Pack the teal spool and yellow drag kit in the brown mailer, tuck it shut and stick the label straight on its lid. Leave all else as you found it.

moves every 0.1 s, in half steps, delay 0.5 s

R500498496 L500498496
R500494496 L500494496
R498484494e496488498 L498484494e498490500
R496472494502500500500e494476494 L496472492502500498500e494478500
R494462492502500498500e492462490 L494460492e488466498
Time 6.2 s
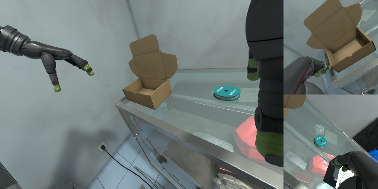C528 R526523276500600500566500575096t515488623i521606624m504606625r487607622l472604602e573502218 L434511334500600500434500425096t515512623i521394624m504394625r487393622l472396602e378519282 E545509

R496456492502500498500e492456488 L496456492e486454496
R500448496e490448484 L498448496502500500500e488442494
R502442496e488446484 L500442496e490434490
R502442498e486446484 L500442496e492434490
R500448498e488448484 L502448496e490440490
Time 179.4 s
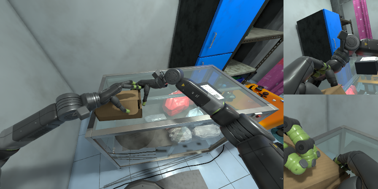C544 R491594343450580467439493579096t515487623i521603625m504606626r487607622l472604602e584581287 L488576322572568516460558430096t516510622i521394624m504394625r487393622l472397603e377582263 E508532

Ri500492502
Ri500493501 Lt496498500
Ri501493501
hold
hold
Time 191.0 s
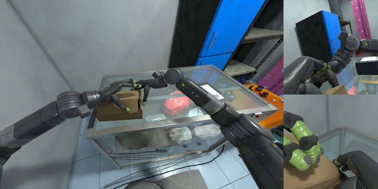C544 R491594343449580468439493579096t515487623i521597626m504606626r487607622l472604602e584581287 L488575324571569517458560431096t516510622i521394624m504394625r487393622l472397603e378582265 E508532

L504490506506502502500
L502492506
L502496504
Ri501494501 L502498504
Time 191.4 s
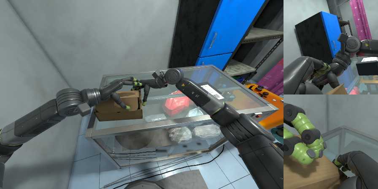C544 R491594343449580468439493579096t515487623i520597626m504606626r487607622l472604602e585581287 L489574325569570518457561433096t516510622i521394624m504394625r487393622l472397603e379581266 E508532

L502498504
hold
hold
hold
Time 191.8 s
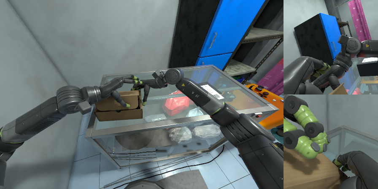C544 R491594343449580468439493579096t515487623i520597626m504606626r487607622l472604602e585581287 L489572326569570519455562435096t516510622i521394624m504394625r487393622l472397603e379581267 E508532

hold
hold
hold
hold
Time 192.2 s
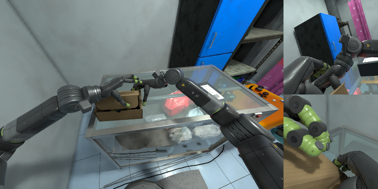C544 R491594343449580468439493579096t515487623i521597626m504606626r487607622l472604602e585581287 L489572327569570520455562435096t516509622i521394624m504394625r487393622l472397603e379581268 E508532

hold
Ri502494501
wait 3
Ri500495501
hold
hold
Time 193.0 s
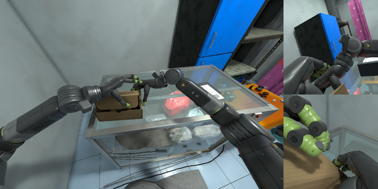C544 R491594343449580468439493579096t515487623i521597626m504606626r487607622l472604602e585581287 L489572327569570520455562435096t516509622i521394624m504394625r487393622l472397603e379581268 E508532

hold
hold
hold
hold
hold
hold
hold
hold
Ri500495501
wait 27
Lt497498500
hold
L502498498
L502500496
L502504496
L502506496
L502508496
L504510494
L504508494
L504506496
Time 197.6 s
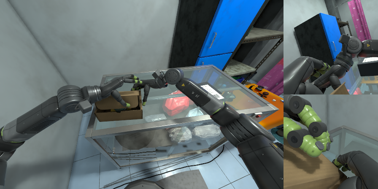C544 R491594343449580467439493579096t515487623i521597626m504606626r487607622l472604602e585581287 L489572327569570520455562435096t516509622i521394624m504394625r487393622l472397603e379581268 E508532

L502506496
L502506496
L502504498
hold
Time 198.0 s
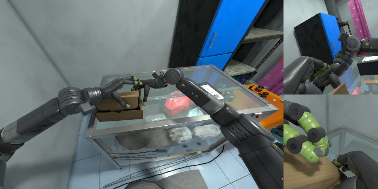C544 R491594343449580467439493579096t515487623i521597626m504606626r487607622l472604602e585581287 L489574326568570520455562435096t516508622i521394624m504394625r487393622l472397603e379582267 E508532

hold
hold
hold
hold
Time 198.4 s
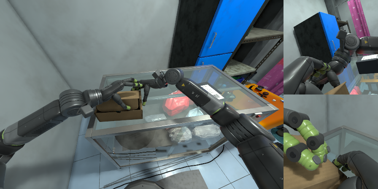C544 R491594343449580467439493579096t515487623i521597626m504606626r487607622l472604602e585581287 L489576325569570520455562435096t516508622i521394624m504394625r487393622l472397603e379582266 E508532

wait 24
Ri501495501
hold
hold
hold
hold
hold
hold
L501490488
L499484478
L489480473502504506500
Ri500496501 L477478475503508514500
L463478480505512520500t500502501
L455480484505514524500t501504501
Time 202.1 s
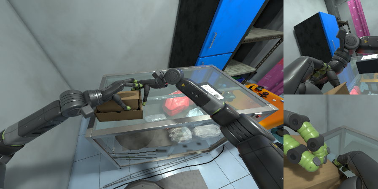C544 R491594343450580467439493579096t515487623i521597626m504606626r487607622l472604602e585581287 L489576325569570520455562435096t516508622i521394624m504394625r487393622l472397603e379582266 E508532

Ri499500500 L451482488505514524500t502504500
Ri499501500 L451484490505514524500
L451486490505514524500t501501500
Ri500509498 L451490490505514524500
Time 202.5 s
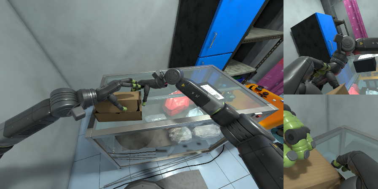C544 R491594343450580467438493578096t515487623i521593627m504606626r487607622l472604602e584581287 L486573321565574518450560438096t513508622i521394624m504394625r487393622l472397603e376578264 E508532

Ri501511497 L449492488505514524500
Ri501510497 L445494491505514524500
L442492493505514524500
L440492497505514524500
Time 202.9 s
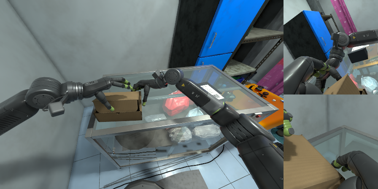C544 R491594343450580467438493578096t515487623i521594627m504606626r487607622l472604602e585581287 L475570318553583515435552444096t515512623i521394624m504394625r487393622l472397603e371568259 E508532

L448494497503512522500
L454496498503510518500
L464498500503506514500
L474498499502504510500
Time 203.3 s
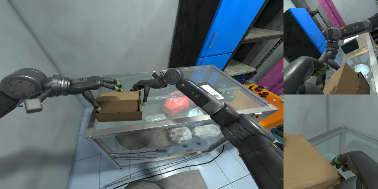C544 R491594343450580467438493578096t515487623i521604624m504606626r487607622l472604602e585581287 L464569316540591513422541453096t515513623i521394624m504394625r487393622l472397603e369563254 E508532

L486498499500504506500
hold
hold
hold
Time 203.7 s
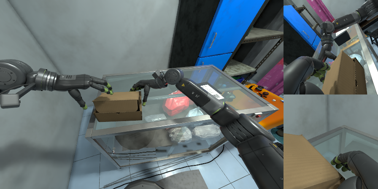C544 R491594343450580467438493578096t515487623i521605624m504606626r487607622l472604602e585581287 L453569315529595512414531460096t515513623i521394624m504394625r487393622l472397603e368560251 E508532

Lt505497501i501498499m500499500
Lt533476502i502490495m500492499r500497499
Lt556446489i503476486m500476494r499488496l498496498
Lt552420469i504469479m500462484r497473486l493489492
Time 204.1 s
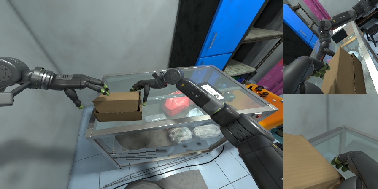C544 R491594343450580467438493578096t515487623i521605624m504606626r487607622l472604602e585581287 L451569315526596511412528462096t515513623i521394624m504394625r487393622l472397603e367559250 E508532

Lt516412454i504474479m500465480r496470480l490483485
Lt487435461i503486486m500483488r497480485l491485485
Lm500491492r498490491
Lt486488494m500496495r499494494
Lt493496499l499499499
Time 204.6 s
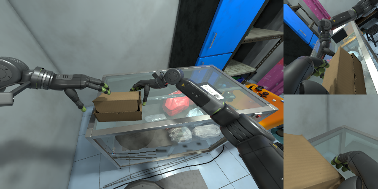C544 R491594343450580467438493578096t515487623i521605624m504606626r487607622l472604602e585581287 L451569315525596511412528462092t549490624i523383619m504383624r487389621l472396602e367559250 E508532

L502504500t495498500
L502516502
L502530506t499499499
L504542508m500500501
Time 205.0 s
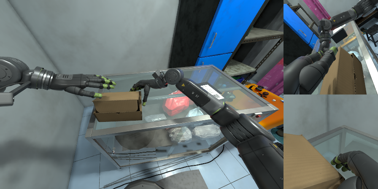C544 R491594343450580467438493578096t515487623i521605624m504606626r487607622l472604602e585581287 L451569315526596511412528462031t561400576i526360601m504348604r483358601l461378586e367559250 E508532

L504550508
L504550508
L504544506
L504540500
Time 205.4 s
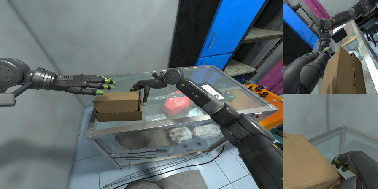C544 R491594343450580467438493578096t515487623i521605624m504606626r487607622l472604602e585581287 L451571315525596511412528462029t555397575i526360601m504347602r482355598l460377585e367559250 E508532

L504534496m500499499
L502524492
L502518490i500498497
L502516490i500498496
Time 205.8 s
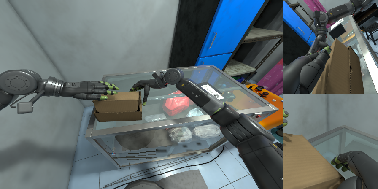C544 R491594343450580467438493578096t515487623i521605624m504606626r487607622l472604602e585581287 L451580317526596511412528462028t555396575i526360601m504347602r482355598l460377585e367560249 E508532

L502518490500500502500i501498497
L502516490i501498496
L502516490i501498496
L502514492i501498496
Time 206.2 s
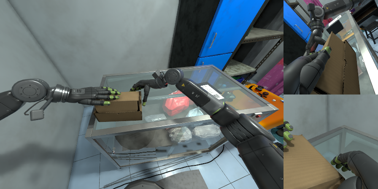C544 R491594343450580467438493578096t515487623i521605624m504606626r487607622l472604602e585581287 L451587317526596511412528462029t555396575i526359600m504346602r482355598l460377585e367559247 E508532

L502514494i502498496
L502514494i502498495
L502512494
L502510496i502501498
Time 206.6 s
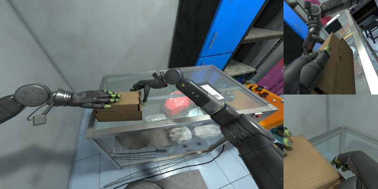C544 R491594343450580467438493578096t515487623i521605624m504606626r487607622l472604602e585581287 L451591316526596511412528461029t555396575i526358599m504346601r482355598l460377585e366558245 E508532

Li502501499m501501501
L502502498
Li501500501
Li500500502m501502502
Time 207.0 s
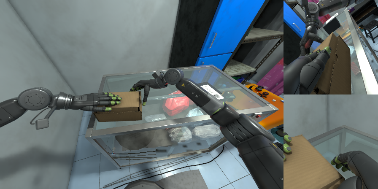C544 R491594343450580467438493578096t515487623i521605624m504606626r487607622l472604602e585581287 L452594315526596511412528461030t555396575i526355596m504346601r482355598l460377585e366557244 E508532

Li499501503
Li499502503
L500500496i499502503m501502502
L502502494
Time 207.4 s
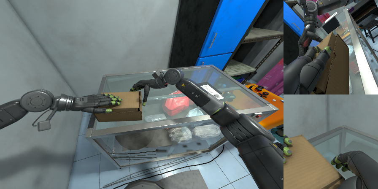C544 R491594343450580467438493578096t515487623i521605624m504606626r487607622l472604602e585581287 L452596315526596511412528461031t555396575i528355592m504346601r482355598l460377585e366557244 E508532

L502504494i499502503m500502503
L502506494i500501501
L500506496i500502502m501502503
L500506496i500502503
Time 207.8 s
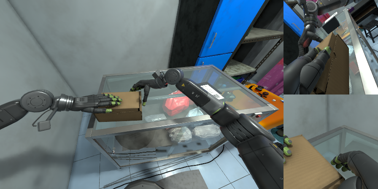C544 R491594343450580467438493578096t515487623i521605624m504606626r487607622l472604602e585581287 L452596315526596511412528461030t555396575i527355594m504346601r482355598l460377585e366557244 E508532

L502506498m501502502
L502506496i500502503
L502506498
L502506498m501502502
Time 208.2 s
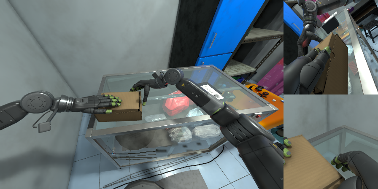C544 R491594343450580467438493578096t515487623i521605624m504606626r487607622l472604602e585581287 L452596314526596512412528461030t555396575i527356595m504346601r482355598l460377585e366557244 E508532

L502506498m501503503
L502506498
hold
hold
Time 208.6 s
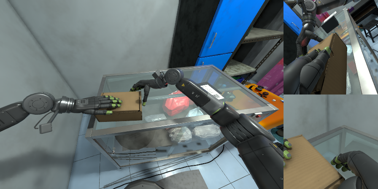C544 R491594343450580467438493578096t515487623i521605624m504606626r487607622l472604602e585581287 L452598314526596512412528461030t555396575i527357597m504346601r482355598l460377585e366557243 E508532

Li500499499
hold
hold
R512486499 L500492498m501503503
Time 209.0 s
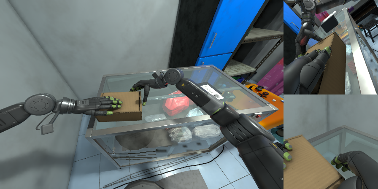C544 R491594343450580467438493578096t515487623i521605624m504606626r487607622l472604602e585581287 L452599314526596511412528461029t555396575i527357598m504347602r482355598l460377585e366557244 E508532

R524472503 L498484498
R536458504498504502500 L496474500m500503503
R544452504494508502500 L492466500500500502500m499499500
R550448500488518507500 L488466501m499498498
R550452492484526509500 L484470501498502504500m500498498
R551458483481532511500 L480472503498502504500
R551462480481532511500 L476472505498502504500m500499499
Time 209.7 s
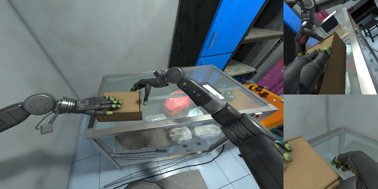C544 R493592343450580467438493578096t515487623i521605624m504606626r487607622l472604602e586580287 L452598314526596511412528461029t555396575i527356597m505349604r482355598l460377585e366557243 E508532

R549466478481532511500 L470476505498500504500
R549472476481532511500 L466478506498502506500
R547478476481532511500 L462480508
R547486478481532513500 L460484510498502504500
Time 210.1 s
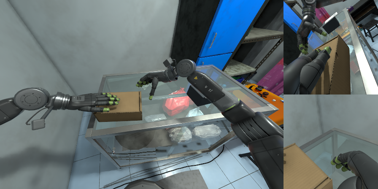C544 R502583344444576467448497585096t515487623i521605624m504606626r487607622l472604602e592576285 L449593314524596511411526462029t555396575i527356597m504348603r482355598l460377585e366555243 E508532

R545488476481530513500 L464488508498500504500
R545488474481530513500 L470492505500500504500
R543486472481532515500 L474496505500500504500
R543488472483532515500 L480498503
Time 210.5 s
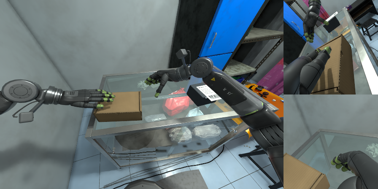C544 R512576341430566473471508595096t515487623i521605624m504606626r487607622l472604602e605575277 L442588316521597509410523463030t555396575i527356597m505347602r482355598l460377585e365553241 E508532

R541490472483530515500 L490500500
R541490470481532515500
R539492470481532515500
R541492470483532515500
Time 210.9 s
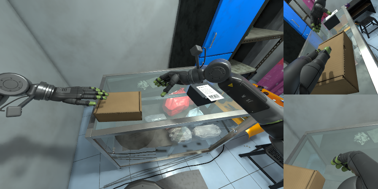C544 R520573337422558479488519597096t515487623i521605624m504606626r487607622l472604602e612575272 L435586317519598508410521463030t555396575i527356597m505347602r482355598l460377585e365551240 E508532

R539494472483530515500
R539496472483530515500
R539500474483530515500
R539502476483532517500
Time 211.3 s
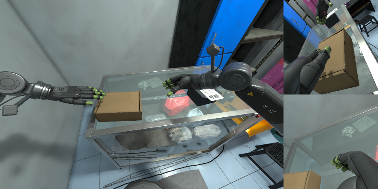C544 R528571333413548491508531595096t515487623i521605624m504606626r487607622l472604602e620574263 L433586318518598508409520463030t555396575i527356597m505347602r482355598l460377585e365550239 E508532

R537502476485530519500
R539502474487530521500
R539502474489530521500
R537504474487530521500
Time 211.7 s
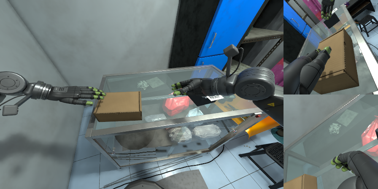C544 R536570329408539505524545586096t515487623i521605624m504606626r487607622l472604602e626573254 L433586318518598508409520463030t555396575i527356597m505347602r482355598l460377585e365551239 E508532

R537504474487530521500
R537506474487530521500
R537506474489532521500
R535506474489532521500
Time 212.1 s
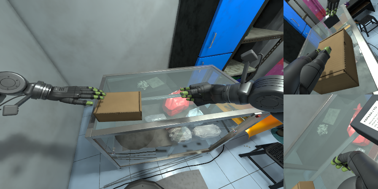C544 R544570325407530521535558574096t515487623i521605624m504606626r487607622l472604602e631572244 L433586318518598508409520463030t555396575i527356597m505347602r482355598l460377585e365551239 E508532

R537506476487530521500
R537506478487530521500
R537508480487530521500 L500498500
R535508482489532521500
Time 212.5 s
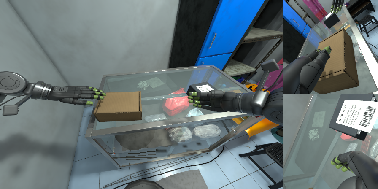C544 R552571322410520538541569559096t515487623i521605624m504606626r487607622l472604602e635569233 L433586318518598508409520463030t555396575i527356597m505347602r482355598l460377585e365551240 E508532

R537508486489532521500
R537510488487532521500
R540512490489530523500
R542514492491528524500
